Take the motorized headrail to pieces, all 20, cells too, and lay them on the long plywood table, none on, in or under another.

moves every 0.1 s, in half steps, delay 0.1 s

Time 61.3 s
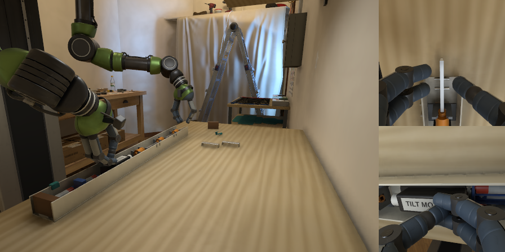C513 R451543371511595528464530412000t500499642i512499644m488499644e366468375 L494542480500600499591500459024t500521645i512480647m488480647e394467478

L501542502
L500530500
hold
hold
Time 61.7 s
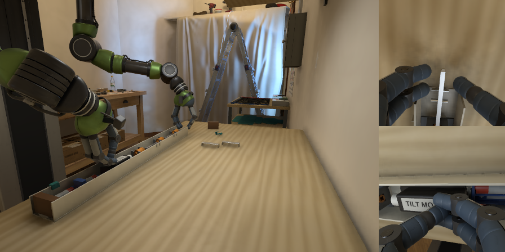C513 R451543371511595528464530412000t500499642i512499644m488499644e366468375 L494548480500600500593500463025t500521645i512480647m488479647e396467478

hold
hold
Lt500495500i500505500m500506500
hold
Li500506500m500506500
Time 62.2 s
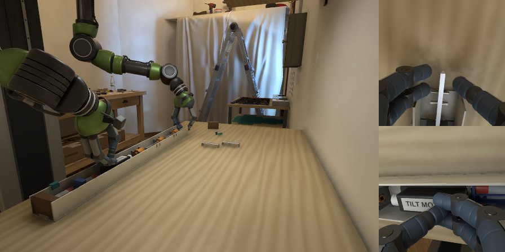C513 R451543371511595528464530412000t500499642i512499644m488499644e366468375 L494548480500600500593500463018t500518645i512483647m488483647e396467478

Lt500495500i500506500m500506500
Lt500495500i500506500m500506500
Li500506499m500506499
Lt500495500i500506499m500506499
